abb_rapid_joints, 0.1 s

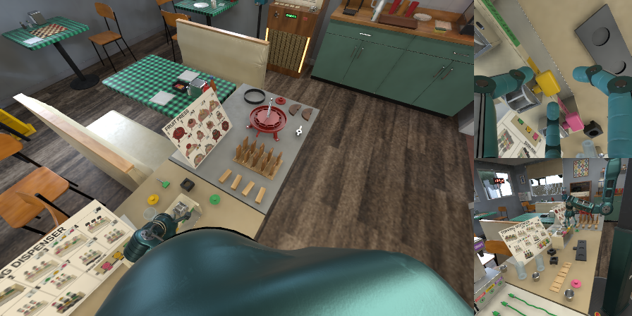R joints -39 -5 117 -36 -92 -123, 343 132 164, -1 0 -100, -90 44 0, 59, tips 0 -38 153, 33 19 152, -33 19 153. Torso joints 839. Base. Head -25 55. Camera 95 -31 923, 52 -24 -82, -42 -91 0
MoveAbsJ [-39.2,-5.2,117.2,-35.6,-92.5,-122.6], vmax, fine, tool0;
g_MoveTo 58.7;
Set_thumb [0.0,-37.7,152.6];
Set_index [32.5,18.8,152.5];
Set_middle [-32.7,18.9,152.6];
Set_torso [838.8];
Set_base [0.0,0.0,0.0];
Set_head [-25.1,54.9];

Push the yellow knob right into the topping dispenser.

MoveAbsJ [-39.1,-5.4,115.9,-35.6,-91.2,-121.8], vmax, fine, tool0;
g_MoveTo 58.6;
Set_thumb [0.0,-37.2,152.5];
Set_index [32.2,18.5,152.4];
Set_middle [-32.2,18.5,152.6];
